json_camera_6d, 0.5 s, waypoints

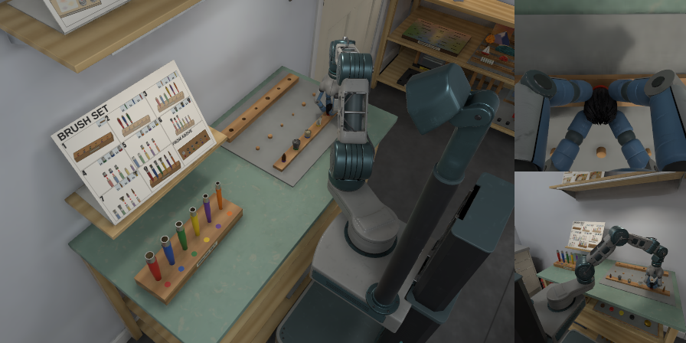R 292 -256 1701, 0 65 76, -99 9 -9, 31, tips 0 -25 156, 25 0 156, 0 25 157, -25 0 156. Base. Camera 1184, 0 -65 -76
{"arm": {"position": [0.292, -0.256, 1.701], "rotation": [0.128, 0.755, -0.643, -0.992, 0.095, -0.086], "gripper": 0.031, "thumb": [0.000, -0.025, 0.156], "index": [0.025, 0.000, 0.156], "middle": [0.000, 0.025, 0.157], "ring": [-0.025, 0.000, 0.156]}, "base": [0.000, 0.000, 0.000]}

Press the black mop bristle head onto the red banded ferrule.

{"arm": {"position": [0.290, -0.293, 1.651], "rotation": [0.128, 0.756, -0.642, -0.992, 0.095, -0.086], "gripper": 0.016, "thumb": [0.000, -0.011, 0.150], "index": [0.003, 0.000, 0.145], "middle": [0.000, 0.000, 0.144], "ring": [-0.001, 0.000, 0.145]}, "base": [0.000, 0.000, 0.000]}
